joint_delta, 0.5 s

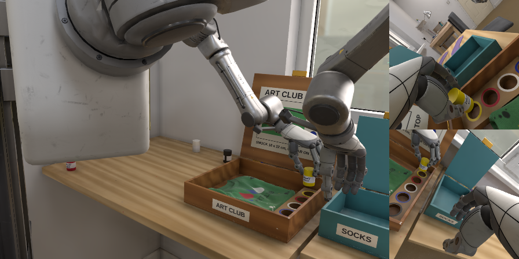R joints 103 41 -116 117 -138 48 -74, 542 -71 176, 0 0 -100, 95 30 0, 49, tips 13 18 134, 25 84 135, 7 83 135, -11 84 131. L joints 84 50 -127 90 74 17 7, 706 178 106, 22 -17 -96, -36 90 -24, 28, tips 15 -28 134, 26 -71 135, 6 -73 135, -11 -67 131. Torso joints 797. Base. Camera -4 -558 471, 39 89 -25, 92 -40 2

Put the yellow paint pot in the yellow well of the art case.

R501501500501500500500501t500500500i500500500m500500500r500500500 L481480500467491509509485t500488497i499507498m500504499r500500500 B500500500
